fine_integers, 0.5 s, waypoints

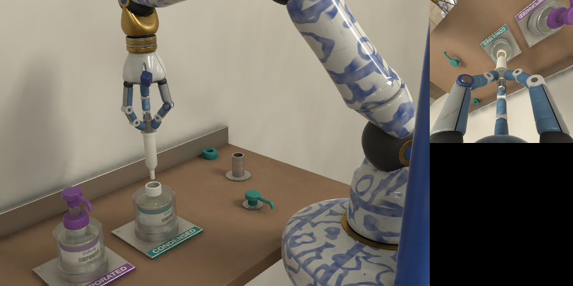R 504 195 270, 0 0 -100, 89 45 0, 13, tips 0 -14 145, 13 7 145, -12 8 145. Base. Camera -289 762 615, 67 -64 -38, -70 -72 -3
50357,19476,26966,-16484,-26676,-6,1309,0,-1433,14513,1288,742,14543,-1228,759,14515,0,0,0

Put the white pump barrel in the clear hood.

50353,19494,20773,-16521,-26639,-33,1661,0,890,13082,-1708,-1043,12063,1745,-991,12124,3,2,0
